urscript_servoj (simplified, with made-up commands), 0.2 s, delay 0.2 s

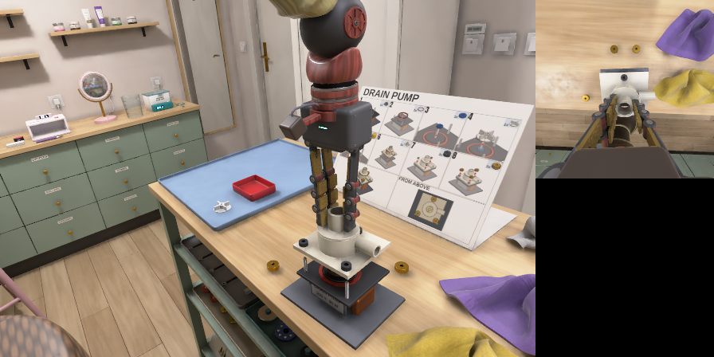R joints 7 11 26 96 0 46 -9, 571 -69 174, 0 0 -100, 3 -100 0, 30. Torso joints 255. Camera 209 -385 466, 54 73 -42, 77 -63 -11
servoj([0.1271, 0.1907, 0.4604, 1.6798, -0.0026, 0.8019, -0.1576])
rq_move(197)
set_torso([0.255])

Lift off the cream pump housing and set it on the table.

servoj([0.1082, 0.1975, 0.4506, 1.6632, 0.0029, 0.8171, -0.1425])
rq_move(216)
